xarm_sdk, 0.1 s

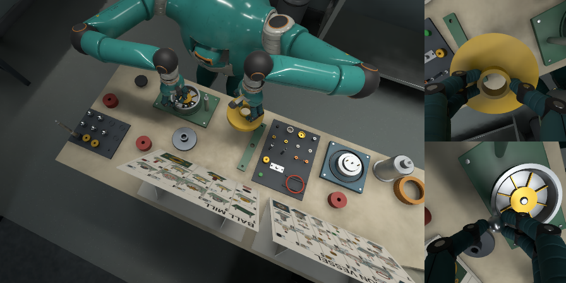R 389 -35 106, 1 -1 -100, -90 43 -1, 16, tips 0 -18 145, 12 16 146, -12 15 146. L 361 228 184, 0 0 -100, -50 -87 0, 36, tips 0 27 145, 12 -26 146, -12 -27 146. Base. Camera 756 271 917, -31 -13 -94, -39 92 0
right.set_servo_cartesian([388.8, -34.8, 106.4, -179.5, -0.4, -115.7])
right.set_gripper_position(110)
right.move_thumb(0.0, -18.0, 145.2)
right.move_index(11.5, 15.8, 146.1)
right.move_middle(-11.5, 15.1, 146.2)
left.set_servo_cartesian([360.9, 227.5, 184.3, -179.8, -0.1, -29.8])
left.set_gripper_position(246)
left.move_thumb(0.0, 27.0, 144.9)
left.move_index(11.5, -26.4, 146.1)
left.move_middle(-11.5, -26.6, 145.9)
base.move(0.0, 0.0, 0.0)

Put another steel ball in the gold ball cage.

right.set_servo_cartesian([355.7, -14.3, 105.4, -180.0, -0.2, -114.3])
right.set_gripper_position(11)
right.move_thumb(0.0, -6.8, 140.7)
right.move_index(11.5, 7.1, 143.3)
right.move_middle(-11.5, 6.0, 143.0)
left.set_servo_cartesian([360.8, 227.6, 184.8, -179.8, -0.1, -29.8])
left.set_gripper_position(146)
left.move_thumb(0.0, 3.5, 136.2)
left.move_index(11.5, -7.6, 140.2)
left.move_middle(-11.5, -6.9, 139.1)
base.move(0.0, 0.3, 0.0)
